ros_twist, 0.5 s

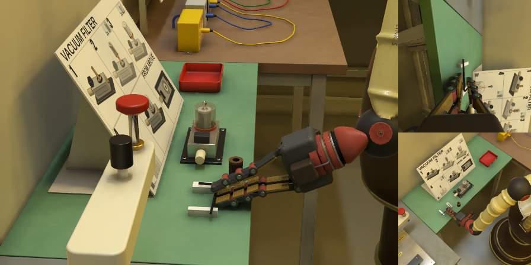R 367 528 26, 87 21 -44, 43 10 90, 11. Camera 76 1458 616, 31 -84 -44, -94 -33 -1

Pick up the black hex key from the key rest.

twist: {linear: {x: 0.005, y: 0.001, z: -0.002}, angular: {x: 0.00, y: 0.00, z: 0.00}}
gripper: {position: 0.000}
